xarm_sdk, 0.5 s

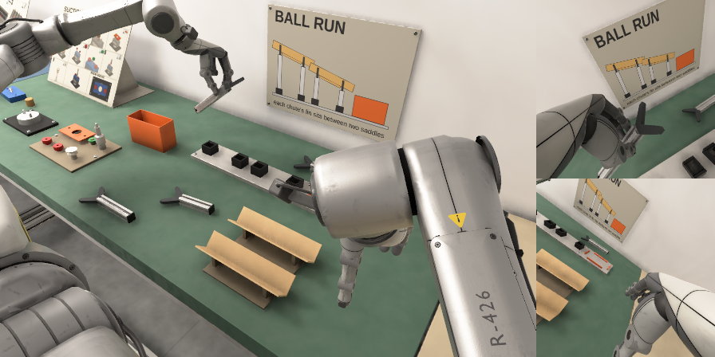R 409 -386 981, 0 0 -100, 100 0 0, 104, tips 9 -10 133, 25 112 135, 7 113 135, -11 113 131. L 733 187 989, 2 -22 -98, -100 2 -2, 14, tips 16 -36 133, 26 -65 135, 7 -66 135, -11 -47 60. Base. Camera 41 -498 1387, 65 49 -58, 61 -79 1
right.set_servo_cartesian([409.3, -385.8, 980.6, -179.8, -0.2, 90.0])
right.set_gripper_position(850)
right.move_thumb(8.8, -9.9, 133.1)
right.move_index(24.9, 112.2, 134.9)
right.move_middle(6.5, 112.7, 135.3)
right.move_ring(-11.4, 113.1, 131.4)
left.set_servo_cartesian([733.0, 186.8, 989.2, -178.6, -12.7, -91.4])
left.set_gripper_position(111)
left.move_thumb(16.1, -35.5, 133.4)
left.move_index(26.2, -65.0, 135.0)
left.move_middle(7.2, -65.6, 134.8)
left.move_ring(-10.8, -47.0, 60.1)
base.move(0.0, 0.0, 0.0)

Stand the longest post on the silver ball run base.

right.set_servo_cartesian([409.4, -385.8, 980.6, -179.8, -0.2, 90.0])
left.set_servo_cartesian([715.1, 192.3, 998.6, -179.2, -30.1, -89.0])
left.set_gripper_position(3)
left.move_thumb(21.2, -71.6, 116.5)
left.move_index(22.6, -46.6, 127.3)
left.move_middle(5.6, -47.7, 124.9)
left.move_ring(-10.8, -47.0, 60.2)
base.move(0.0, -0.1, 0.0)
